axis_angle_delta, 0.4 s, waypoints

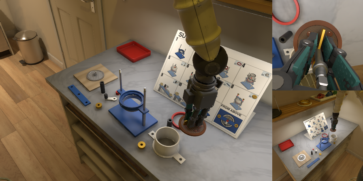R 464 -676 147, 0 1 -100, -82 -58 0, 13. Base. Camera -46 -654 680, 72 25 -65, 33 -94 0

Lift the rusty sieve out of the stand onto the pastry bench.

position: -1.0 -3.7 -8.5; rotation: -0.09 -0.06 -0.99 4.7; gripper: 0.7
base: 0.0 0.0 0.0
